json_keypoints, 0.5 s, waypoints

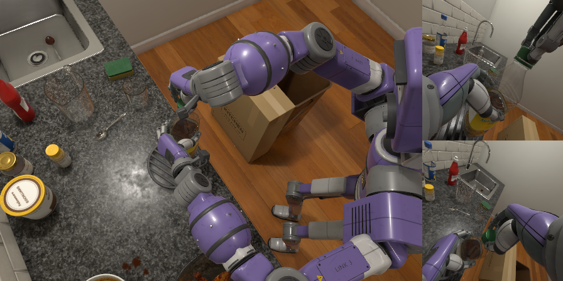R 610 -6 307, 0 0 -100, 72 -70 0, 28, tips 15 25 124, 24 68 125, 6 68 125, -11 43 56. L 614 4 181, -15 -85 -50, -99 17 0, 71, tips 14 -2 124, 20 -87 125, 4 -87 125, -13 -87 122. Camera 505 378 947, 3 -42 -91, -98 -20 6
{"right": {"points": [610.5, -6.7, 426.5, 593.2, 10.5, 306.6, 627.7, -23.0, 306.5], "thumb": [15.0, 24.6, 124.0], "index": [24.5, 67.8, 125.2], "middle": [5.9, 67.6, 125.1], "ring": [-10.7, 42.8, 55.6]}, "left": {"points": [632.0, 106.3, 240.6, 569.8, 11.7, 180.5, 658.9, -3.9, 180.8], "thumb": [14.4, -1.6, 124.4], "index": [20.1, -87.2, 125.4], "middle": [3.6, -87.1, 125.5], "ring": [-13.1, -86.5, 121.6]}}

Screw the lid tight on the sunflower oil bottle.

{"right": {"points": [609.9, -6.0, 426.6, 591.6, 11.7, 306.6, 628.1, -23.5, 306.6], "thumb": [15.1, 22.8, 124.1], "index": [24.4, 69.8, 125.5], "middle": [6.0, 69.4, 125.3], "ring": [-10.3, 42.3, 56.0]}, "left": {"points": [631.6, 106.6, 242.1, 576.9, 10.7, 182.0, 651.4, -2.2, 182.2], "thumb": [18.3, -39.8, 119.6], "index": [20.5, -65.1, 123.3], "middle": [5.2, -76.2, 124.5], "ring": [-12.7, -81.0, 120.9]}}
